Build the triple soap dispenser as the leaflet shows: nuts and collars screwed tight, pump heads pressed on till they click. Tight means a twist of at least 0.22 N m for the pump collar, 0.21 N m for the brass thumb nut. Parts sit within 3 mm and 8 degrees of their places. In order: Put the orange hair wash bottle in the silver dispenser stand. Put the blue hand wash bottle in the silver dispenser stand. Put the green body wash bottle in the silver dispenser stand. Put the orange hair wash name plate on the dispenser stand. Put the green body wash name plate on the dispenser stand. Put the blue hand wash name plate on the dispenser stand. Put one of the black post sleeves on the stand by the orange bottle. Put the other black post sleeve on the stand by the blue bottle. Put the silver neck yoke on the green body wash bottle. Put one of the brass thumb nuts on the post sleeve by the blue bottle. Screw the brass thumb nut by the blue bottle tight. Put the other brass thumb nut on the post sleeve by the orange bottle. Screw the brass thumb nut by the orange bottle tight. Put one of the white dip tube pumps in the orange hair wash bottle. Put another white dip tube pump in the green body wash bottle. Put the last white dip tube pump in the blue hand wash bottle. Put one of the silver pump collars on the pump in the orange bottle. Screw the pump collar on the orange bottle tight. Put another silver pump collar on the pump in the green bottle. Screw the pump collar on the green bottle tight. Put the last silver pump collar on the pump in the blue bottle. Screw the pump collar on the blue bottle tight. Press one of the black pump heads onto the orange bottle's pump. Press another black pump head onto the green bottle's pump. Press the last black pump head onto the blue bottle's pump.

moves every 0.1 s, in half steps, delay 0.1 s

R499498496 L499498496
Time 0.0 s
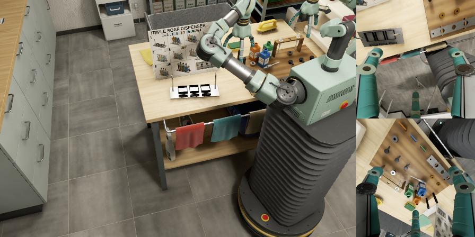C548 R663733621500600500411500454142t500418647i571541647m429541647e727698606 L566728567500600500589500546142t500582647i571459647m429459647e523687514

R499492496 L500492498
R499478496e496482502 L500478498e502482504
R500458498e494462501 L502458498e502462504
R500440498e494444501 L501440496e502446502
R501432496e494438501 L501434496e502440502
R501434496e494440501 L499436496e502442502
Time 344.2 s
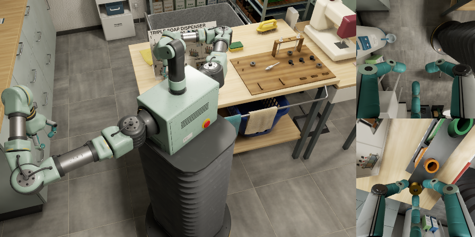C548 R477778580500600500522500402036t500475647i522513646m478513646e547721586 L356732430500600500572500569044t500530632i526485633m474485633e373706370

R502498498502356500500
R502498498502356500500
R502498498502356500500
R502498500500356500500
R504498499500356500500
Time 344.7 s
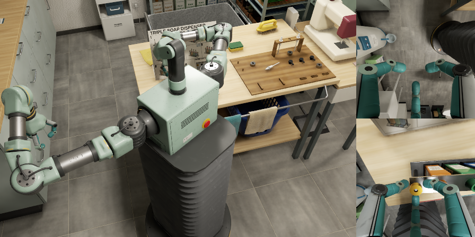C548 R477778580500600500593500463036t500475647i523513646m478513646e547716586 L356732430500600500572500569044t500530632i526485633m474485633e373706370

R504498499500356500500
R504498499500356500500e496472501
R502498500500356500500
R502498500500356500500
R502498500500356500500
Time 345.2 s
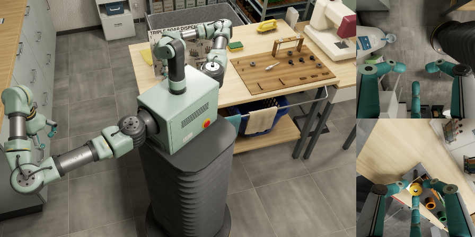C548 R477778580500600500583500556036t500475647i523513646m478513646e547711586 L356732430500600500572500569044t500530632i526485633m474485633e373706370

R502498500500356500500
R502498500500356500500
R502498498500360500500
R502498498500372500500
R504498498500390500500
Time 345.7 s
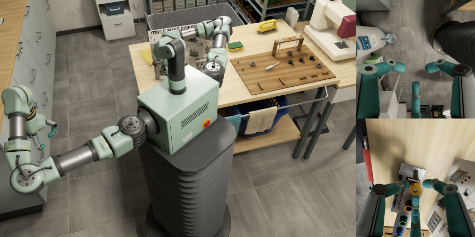C548 R477778580500600500501500600036t500475647i523513646m478513647e546707586 L356732430500600500572500569044t500530632i526485633m474485633e373706370

R504498498500426500500
R502498500500458500500
R502498500
hold
hold
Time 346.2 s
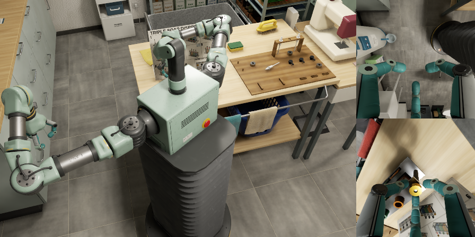C548 R477778580500600500461500592036t500475647i523513646m478513646e546706586 L356732430500600500572500569044t500530632i526485633m474485633e373706370

hold
R504496499t500504500i497498500m503498500
R504496501500502502500t500510500i490494500m509495500
Rt500504498i495497498m505497498
R504496501500506502500t500502500i499499500m502499500
R504498501500528500500t500503499i497498499m502499499
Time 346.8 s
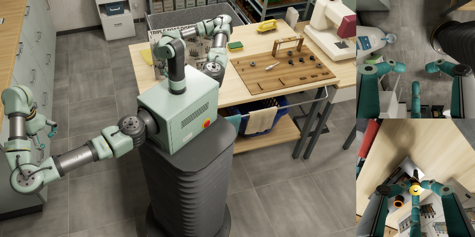C548 R477778581500600500461500592025t500480646i518511646m483510646e546706586 L356732430500600500572500569044t500530632i526485633m474485633e373706370

R502496502500558500500t500509497i489494496m510494496
R502498502500592500500t500515494i481490491m517490491
R500498502500616500500t500517492i479488488m519488489
R500496502500632500500t500512495i486493493m512492494
R500496502500640500500t500513494i486492492m512492493
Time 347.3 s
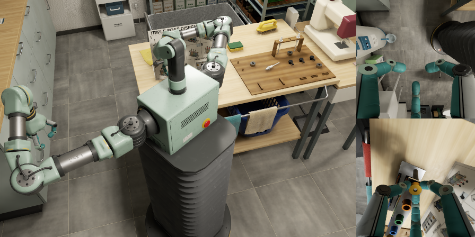C548 R477778581500600500510500600021t500481646i516509646m485509645e547707586 L356732430500600500572500569044t500530632i526485633m474485633e373706370

R500496502500644500500i486492493
R500498502500644502500t500515493i484491491m515491491
R500498502500644502500t500517492i483490490m517489490e500514500
R500498502500644502500i482489490m518489489
R500496502500644500500t500517492
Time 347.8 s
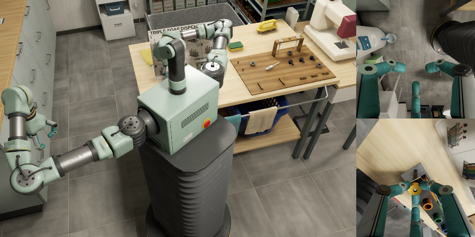C548 R477778581500600500587500549021t500481646i516510646m485509646e547711586 L356732430500600500572500569044t500530632i526485633m474485633e373706370

R498496502500644500500
R498496502500644500500
R501498504500646500500
R501498504500646500500
R502498504502646500500i483487489m518487488
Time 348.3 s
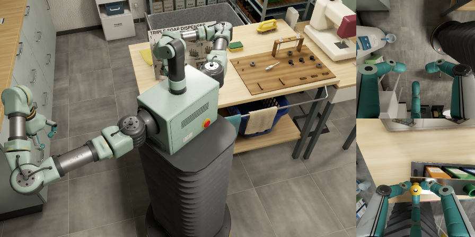C548 R477778580500600499590500456021t500482646i515510646m485510646e547715586 L356732430500600500572500569044t500530632i526485633m474485633e373706370

R502498504502644500500
R502498504502644500500
R502498504500644500500
R502498504500644502500
R502498502500644502500
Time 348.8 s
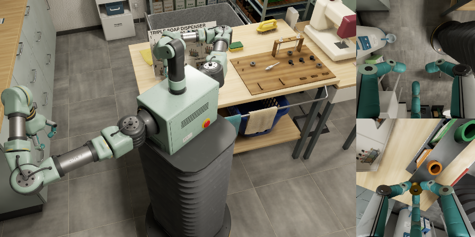C548 R477778580500600500514500401021t500482646i516510646m485510646e547720586 L356732430500600500572500569044t500530632i526485633m474485633e373706370

R502496502500644500500
R502496502500646500500
R504496501500646500500
R504496501500646500500i482487489m517486489
R504496499500644500500
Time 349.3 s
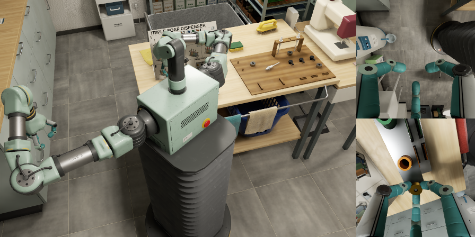C548 R477778581500600500426500433021t500482646i516510646m486510645e547725585 L356732430500600500572500569044t500530632i526485633m474485633e373706370

R504496499500644500500
R504496499500642500500
R504496499500630500500
R504496499500610500500
R504496499500574500500t500513494i484489491m513487491
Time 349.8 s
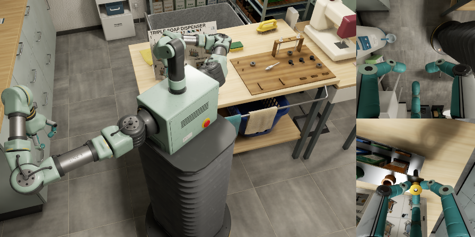C548 R477778581500600500402500520021t500482646i517510646m486510645e546731584 L356732430500600500572500569044t500530632i526485633m474485633e373706370

R504496499500542502500t500511495i487491493m510488493
hold
Rt500513494i485490492m512488492
Ri486490492m511489492
Rt500514493i484489491m513487491
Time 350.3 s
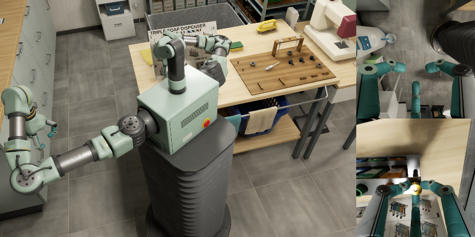C548 R477778581499600500410499544021t500481647i517510646m485509646e546733583 L356732430500600500572500569044t500530632i526485633m474485633e373706370

Rt500512495i487491493m511490493
Rt500504498i496497498m504496498
R504496498500494500500t500499500i501500500m499500500
R504496498500470500500t500498500i502501500m498501500
R504498498500442500500t500497500i503501500m497501500
R502498500500408500500t500496500i503502500m497502500
R502498500502384500500t500495500i504502500m496502500
R502498500502368500500m496502500
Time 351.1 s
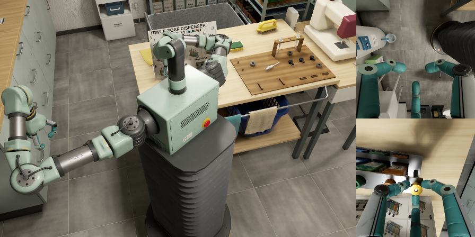C548 R477778581499600500402499521029t500477647i520511647m482511646e547732584 L356732430500600500572500569044t500530632i526485633m474485633e373706370

R502498500502360500500i502501500
R502498498500356500500
R502500498500356500500
R502500498500356500500
R502498500500356500500
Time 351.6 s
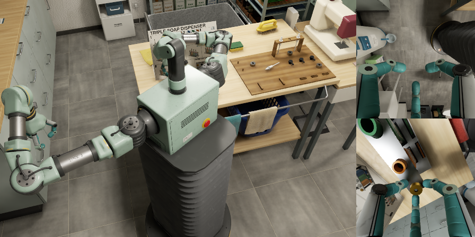C548 R477778581500600500425500434036t500474647i523513647m478513646e547726585 L356732430500600500572500569044t500530632i526485633m474485633e373706370

R502498500500356500500
R502496500500356500500
R502496500500356500500
R502496500500356500500
R502496500502356502500
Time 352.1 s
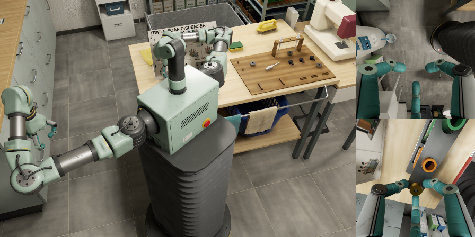C548 R477778581500600500512500401036t500474647i523513647m478513646e547721586 L356732430500600500572500569044t500530632i526485633m474485633e373706370

R502498498500356502500
R502498498500356502500e496470502
R502498498500356500500
R502496500502358500500
R502498500502356500500
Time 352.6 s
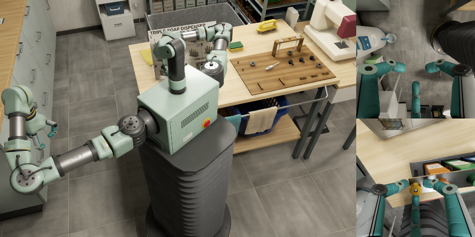C548 R477778581500600500589500454036t500474647i523513647m478513646e547715586 L356732430500600500572500569044t500530632i526485633m474485633e373706370

R502498500500356500500
R502498500500356500500
R502498500500356500500
R502498500500356502500
R502498500500356500500
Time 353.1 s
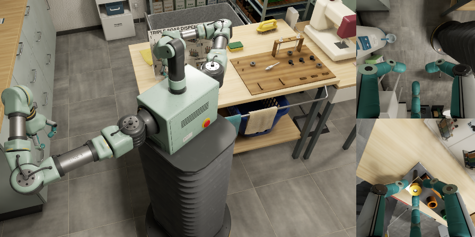C548 R477778581500600500588500547036t500474647i523513647m478513646e547711586 L356732430500600500572500569044t500530632i526485633m474485633e373706370

R504498499500356500500
R502498500500356500500
R502498498500358500500
R502498500500372500500
R502498500500390500500
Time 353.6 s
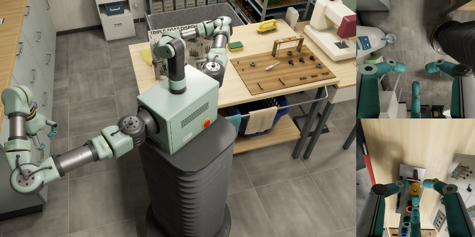C548 R477778581500600500511500599036t500474647i523513647m478513646e546707586 L356732430500600500572500569044t500530632i526485633m474485633e373706370

R502498500500426500500
hold
hold
hold
hold
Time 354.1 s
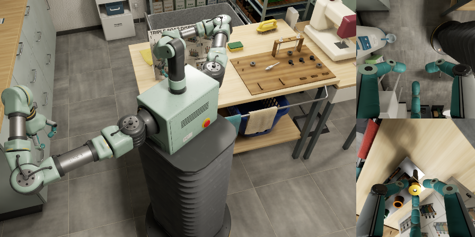C548 R477778581500600500462500593036t500474647i523513647m478513646e546706586 L356732430500600500572500569044t500530632i526485633m474485633e373706370

hold
R504498498t500505500i496498500m503499501
Rt500511500i490494500m509495501
Rt500505498i493496497m506497498
R504498499500506500500t500503500i497498500m502498500
R504498499500528500500t500504499i496498499m503498499
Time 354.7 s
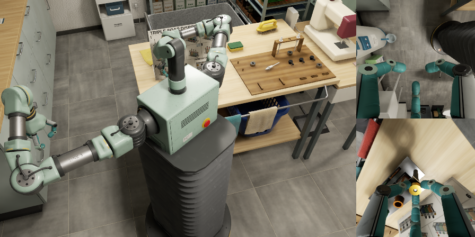C548 R477778581500600500462500592024t500480647i517510647m483510647e546706586 L356732430500600500572500569044t500530632i526485633m474485633e373706370

R504498499500558500500t500512496i487492494m512493494
R504498499500592502500t500518492i478487488m521488488
R502498500500618502500t500521489i475486484m523485485
R502498500500636500500
R502498500500642500500m521485486
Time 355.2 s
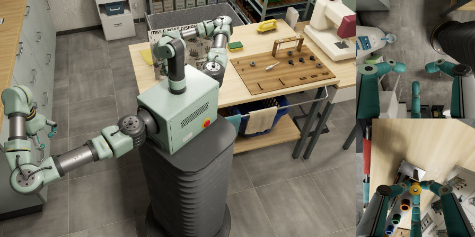C548 R477778581500600500502500600020t500481647i516509647m486510646e547708586 L356732430500600500572500569044t500530632i526485633m474485633e373706370

R502498500500646500500e498514500
R502498500500646500500t500518491i479487487m519486488
R502498500500648500500t500516492i481488488m517487490
R502498500500648500500t500514493i483490490m514488491
R502498502500648500500
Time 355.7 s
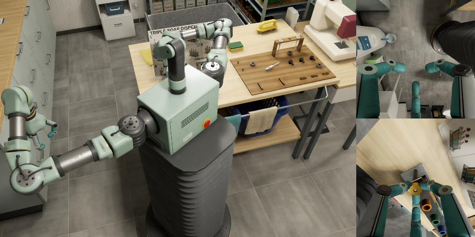C548 R477778580500600500584500555020t500481647i516509646m485510646e547711586 L356732430500600500572500569044t500530632i526485633m474485633e373706370

R502496502500646500500t500517492i481488489m517487490
R502496502500646500500t500515493i484489491m515489491
R502498502500648500500t500517492i482488489m518488489
R502498502500648500500t500519490i480487487m520486487
R504498501500648500500t500520489i478485485m522485485
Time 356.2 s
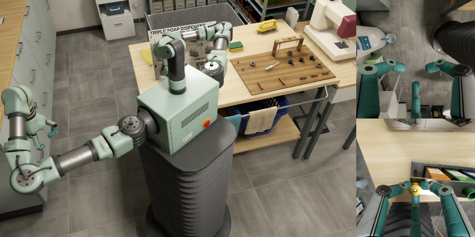C548 R477778580500600500592500460021t500481647i515510646m484509646e547715586 L356732430500600500572500569044t500530632i526485633m474485633e373706370

R504496499500646500500
R504496499500646500500t500520490
R504496499500648500500m522484485
R504496501500644500500
R504496501500628500500
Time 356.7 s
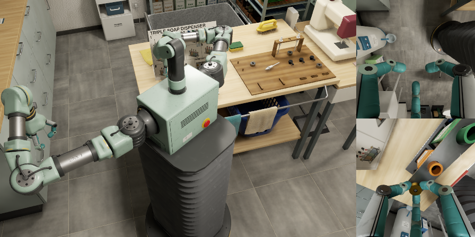C548 R477778580499600500517500401020t500482646i515509646m485510646e548720585 L356732430500600500572500569044t500530632i526485633m474485633e373706370

R504496501500608500500
R504496501500594500500m520481485
R504496501500582500500i475488485m518479486
R506496499500560500500
Ri474491485m516477486
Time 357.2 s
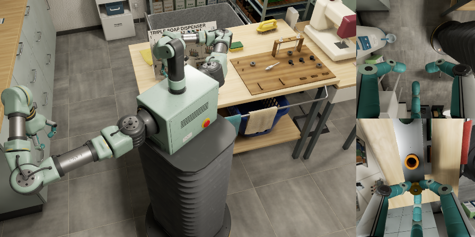C548 R477778580499600500446500416021t500482646i518506646m488513646e547724585 L356732430500600500572500569044t500530632i526485633m474485633e373706370

hold
Ri473491485m515476486
hold
Ri472492484m515474485
R506498499500502500500
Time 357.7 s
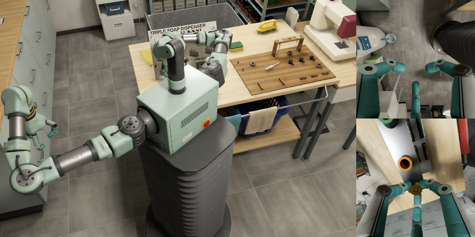C548 R477778580499600501434500425021t500482646i518506646m487513646e547725585 L356732430500600500572500569044t500530632i526485633m474485633e373706370

R506498499500510500500
R504498499500514500500i475491485m522488486
R504498499500514500500m524492487
Ri476488485m525493487
hold
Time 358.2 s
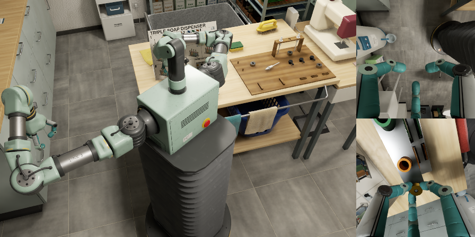C548 R477778581499600501430500428019t500484646i515510646m482502646e548725585 L356732430500600500572500569044t500530632i526485633m474485633e373706370

Rt500517491m525493486
hold
R502498498i475486484m526494486
R502498498500504500500
R502498498500514500500
R501498496500524500500m526495486
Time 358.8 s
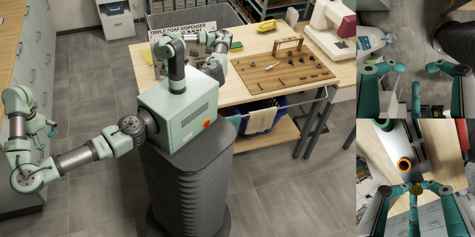C548 R477778581499600500428500430020t500484646i517510647m483504646e548725585 L356732430500600500572500569044t500530632i526485633m474485633e373706370

R503498496500524500500
Rm526495486
hold
Ri474488484
Rt500515492m524494486
